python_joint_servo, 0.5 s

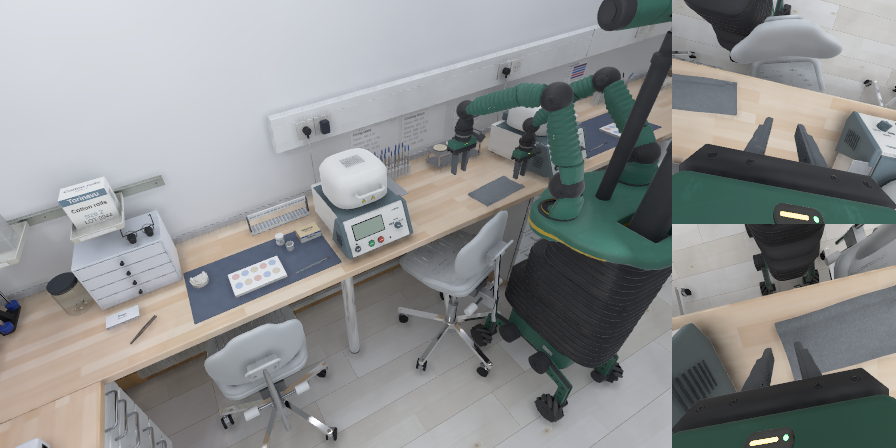R joints 4 40 24 107 -26 38 34, 472 -87 54, 0 -1 -100, -2 100 -1, 36. L joints 25 14 4 103 -1 64 -20, 436 342 251, 0 0 -100, 0 100 0, 39. Torso joints 675. Base. Camera -598 1320 1115, 72 -28 -63, -43 -90 -10
right.servo_j([0.073, 0.706, 0.424, 1.868, -0.452, 0.668, 0.599])
right.gripper.move(0.036)
left.servo_j([0.433, 0.237, 0.074, 1.790, -0.016, 1.117, -0.350])
left.gripper.move(0.039)
torso.move(0.675)
base.move(0.000, 0.000, 0.000)

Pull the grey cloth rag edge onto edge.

right.servo_j([0.138, 0.809, 0.447, 1.857, -0.465, 0.563, 0.479])
left.servo_j([0.436, 0.236, 0.073, 1.793, -0.015, 1.117, -0.354])
